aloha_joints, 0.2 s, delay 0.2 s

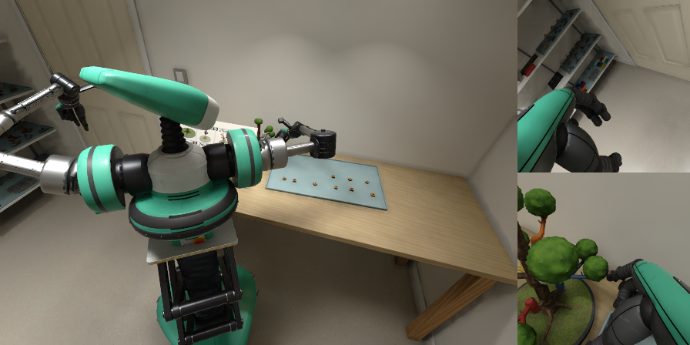R joints 90 90 -102 84 123 -30 3, 513 -507 83, 17 48 -86, 94 -34 0, 72, tips 15 -13 123, 16 106 124, 7 44 74, -10 40 66, -21 40 59. L joints -8 110 36 115 81 -84 67, 475 368 331, 0 0 -100, -85 -53 0, 45, tips 15 -16 124, 24 -76 125, 6 -77 125, -10 -40 66, -21 -39 59. Torso joints 243. Base. Camera -587 -48 835, 73 -24 -63, -29 -96 3
[-0.145, 1.915, 0.623, 2.003, 1.419, -1.461, 1.164, 0.47, 0.015, -0.016, 0.124, 0.024, -0.076, 0.125, 0.006, -0.077, 0.125, -0.010, -0.040, 0.066, -0.021, -0.039, 0.059, 1.575, 1.576, -1.789, 1.470, 2.150, -0.519, 0.045, 0.75, 0.015, -0.013, 0.123, 0.016, 0.106, 0.124, 0.007, 0.044, 0.074, -0.010, 0.040, 0.066, -0.021, 0.040, 0.059, 0.243, 0.000, 0.000, 0.000]

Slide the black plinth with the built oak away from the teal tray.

[-0.145, 1.915, 0.623, 2.003, 1.419, -1.461, 1.164, 0.47, 0.015, -0.016, 0.124, 0.024, -0.076, 0.125, 0.006, -0.077, 0.125, -0.010, -0.040, 0.066, -0.021, -0.039, 0.059, 1.506, 1.524, -1.823, 1.449, 2.242, -0.412, -0.034, 0.75, 0.015, -0.012, 0.123, 0.016, 0.106, 0.124, 0.007, 0.044, 0.074, -0.010, 0.040, 0.066, -0.021, 0.040, 0.059, 0.243, 0.000, 0.000, 0.000]
